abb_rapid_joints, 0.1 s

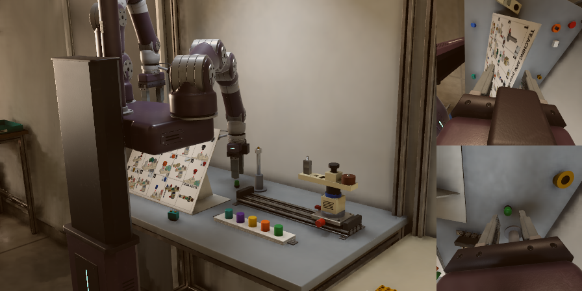R joints -30 75 18 49 0 37 96, 494 65 60, 0 0 -100, 91 41 0, 43. L joints 26 -1 30 122 0 29 71, 302 309 322, 0 0 -100, 99 14 0, 62. Torso joints 912. Base. Camera -825 -1180 623, 68 69 -24, 71 -71 -3
T_ROB_R: MoveAbsJ [-30.3,75.5,18.5,48.9,-0.1,37.1,96.1], vmax, fine, tool0;
T_ROB_R: g_MoveTo 42.5;
T_ROB_L: MoveAbsJ [26.4,-0.5,29.6,121.8,0.4,29.1,71.0], vmax, fine, tool0;
T_ROB_L: g_MoveTo 61.8;
Set_torso [911.8];
Set_base [0.0,0.0,0.0];

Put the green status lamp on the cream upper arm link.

T_ROB_R: MoveAbsJ [-30.2,76.0,18.5,48.7,-0.1,36.9,95.8], vmax, fine, tool0;
Set_base [0.1,0.0,0.0];
